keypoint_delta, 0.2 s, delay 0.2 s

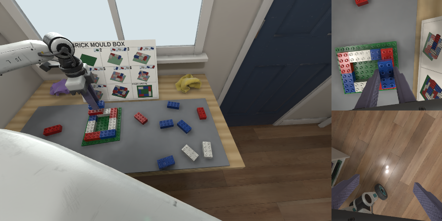R 539 410 -77, 0 100 0, 39 0 -92, 128. L -319 433 389, 0 100 -1, -21 1 98, 30. Base. Head 22 51. Camera 531, 0 78 63, 100 0 0

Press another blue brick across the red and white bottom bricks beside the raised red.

R500500500 L543515511506499473492499531 B500500500 E499500
